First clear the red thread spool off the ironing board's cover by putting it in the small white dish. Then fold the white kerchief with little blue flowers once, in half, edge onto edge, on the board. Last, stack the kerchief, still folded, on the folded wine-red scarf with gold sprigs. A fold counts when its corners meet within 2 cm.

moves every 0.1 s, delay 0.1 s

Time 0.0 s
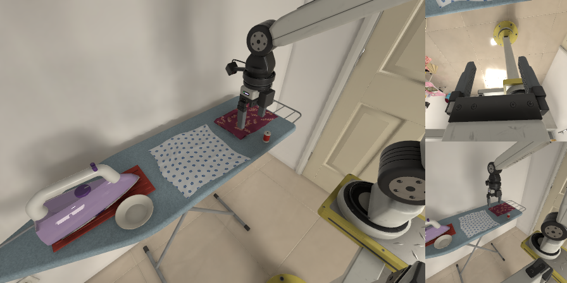C543 R525582354500600500577500564068

hold
R503504505
R508510513500500500497
R514517522
R519523530
R522526535
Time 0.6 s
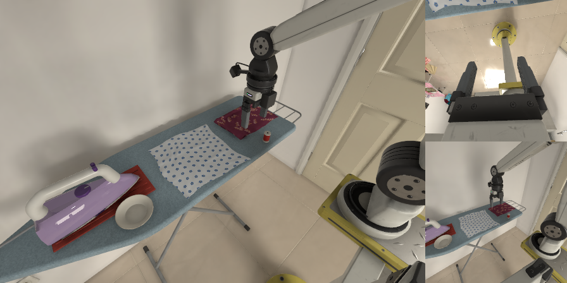C543 R529587360500600500577501564065

R524528538500500500496
R524528538
R524528538
R523528538
R523528538501500500497
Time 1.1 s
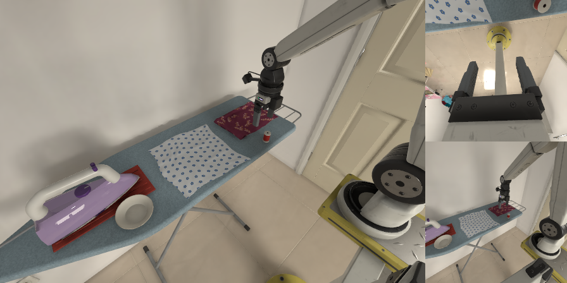C543 R542602380499600499577501564061

R523529538
R523530537
R521532534
R519534529
R513531521
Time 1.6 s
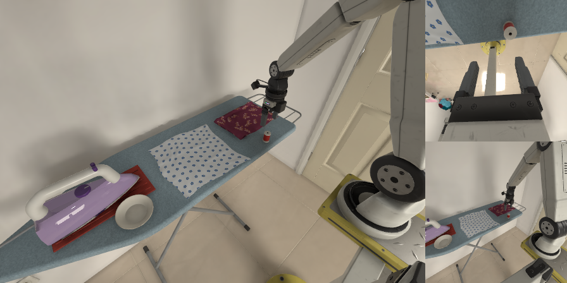C543 R554618398499600500577501564058

R507525511500500499497
R503516505
hold
hold
hold
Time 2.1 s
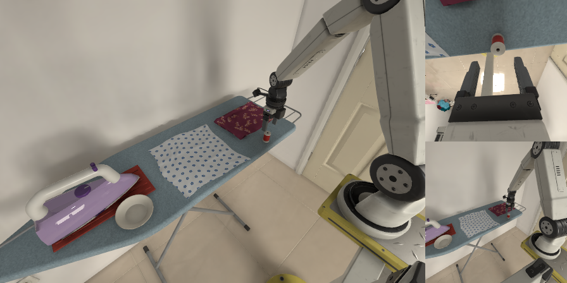C543 R557627403500600500577500564055

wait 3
R501511501
R502523503
R502531503
R501532502
R501526500
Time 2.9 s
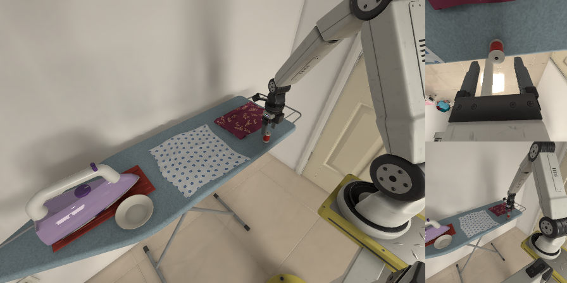C543 R557635404500600499577500564055

R501518500
R500509500
hold
hold
R500500500500500500467
